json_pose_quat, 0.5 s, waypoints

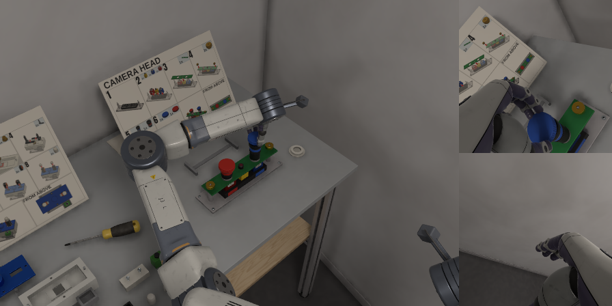R 519 42 274, 0 0 -100, 100 0 0, 96, tips 15 -12 123, 21 106 124, 4 106 125, -13 107 122, -28 104 102. L 352 712 158, 0 0 -100, 2 -100 0, 38, tips 15 -18 124, 24 -71 125, 6 -71 125, -10 -42 56, -22 -42 51. Base. Camera -17 -206 1097, 21 67 -72, 95 -30 0
{"right": {"position": [0.519, 0.042, 0.274], "rotation": [0.000, -0.707, -0.707, 0.000], "gripper": 0.096, "thumb": [0.015, -0.012, 0.123], "index": [0.021, 0.106, 0.124], "middle": [0.004, 0.106, 0.125], "ring": [-0.013, 0.107, 0.122], "little": [-0.028, 0.104, 0.102]}, "left": {"position": [0.352, 0.712, 0.158], "rotation": [0.001, 1.000, 0.010, 0.001], "gripper": 0.038, "thumb": [0.015, -0.018, 0.124], "index": [0.024, -0.071, 0.125], "middle": [0.006, -0.071, 0.125], "ring": [-0.010, -0.042, 0.056], "little": [-0.022, -0.042, 0.051]}, "base": [0.000, 0.000, 0.000]}

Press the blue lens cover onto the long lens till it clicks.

{"left": {"position": [0.354, 0.714, 0.145], "rotation": [0.007, 1.000, 0.010, 0.004], "gripper": 0.023, "thumb": [0.018, -0.057, 0.111], "index": [0.022, -0.052, 0.119], "middle": [0.006, -0.052, 0.118], "ring": [-0.011, -0.042, 0.057]}}
